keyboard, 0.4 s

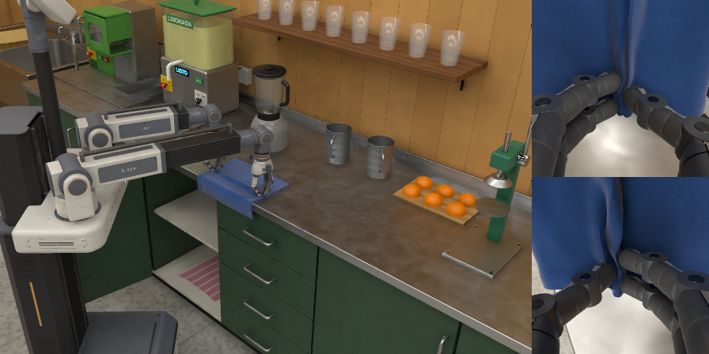R -5 1154 1943, 0 100 1, 72 -1 70, 3, tips 0 -13 146, 12 7 148, -12 7 147. L -204 1153 2139, 1 100 0, -72 1 -70, 3, tips 0 11 146, 12 -8 148, -12 -9 147. Camera 2073, 0 49 87, 100 -1 0

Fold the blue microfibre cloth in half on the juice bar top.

R> a1 r19 s2 x3 thumb 0 4 -2 index 0 -2 -2 middle 0 -3 -1 L> a1 r19 s3 x3 thumb 0 -1 0 index 0 -1 -1 middle 0 4 -1
